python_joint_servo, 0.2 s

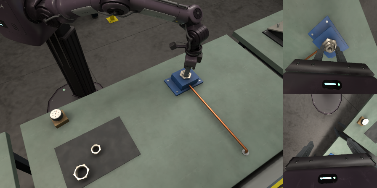R joints 147 8 -103 94 -84 56 172, 375 24 1197, 0 0 -100, 0 100 0, 110. L joints -5 115 -123 61 53 45 -145, -46 780 940, 0 0 -100, -99 -13 0, 37. Torso joints 699. Base. Camera 598 789 1642, -52 -20 -83, -35 94 0
right.servo_j([2.564, 0.141, -1.790, 1.637, -1.463, 0.975, 3.008])
right.gripper.move(0.110)
left.servo_j([-0.085, 2.002, -2.148, 1.067, 0.930, 0.787, -2.532])
left.gripper.move(0.037)
torso.move(0.699)
base.move(0.000, 0.000, 0.000)

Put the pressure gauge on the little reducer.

right.servo_j([2.563, 0.140, -1.790, 1.637, -1.462, 0.974, 3.009])
left.servo_j([-0.006, 2.048, -2.108, 1.114, 0.765, 0.844, -2.657])
